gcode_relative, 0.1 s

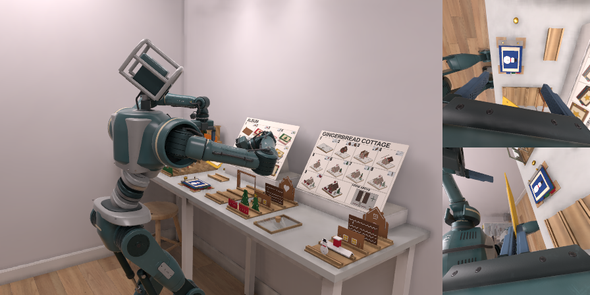R 420 -37 200, -53 72 -45, 59 -7 -81, 5. L 424 175 224, 0 0 -100, 97 -25 0, 110. Base. Camera -619 -1310 574, 61 77 -20, 79 -61 3

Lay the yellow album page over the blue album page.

T1 G91 G1 X1.0 Y2.9 Z0.0 A0.6 B3.7 C-0.2 S0.0
